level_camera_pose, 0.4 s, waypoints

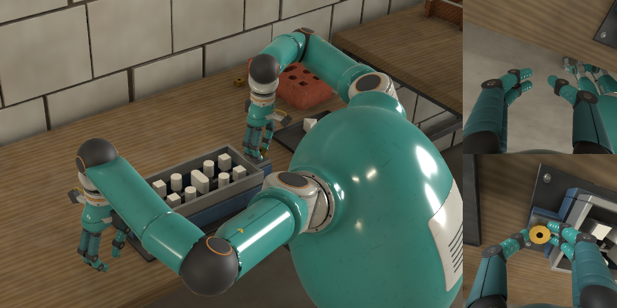R 95 1116 1599, 0 100 0, -56 0 -83, 26, tips 0 -23 147, 12 20 148, -12 20 147. L -219 1029 1106, 1 100 0, 62 0 78, 24, tips 0 21 146, 12 -20 146, -12 -20 147. Base. Camera 2059, 1 58 82, 100 -2 0
R524779650500600500444500417026t500500500i500500500m500500500 L445757526501600500562500578024t500500500i500500500m500500500 B500500500

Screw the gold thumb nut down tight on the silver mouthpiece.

R524779650500600500419500442010t500511496i500494498m500494497 Lt500500499i500499499m500499499
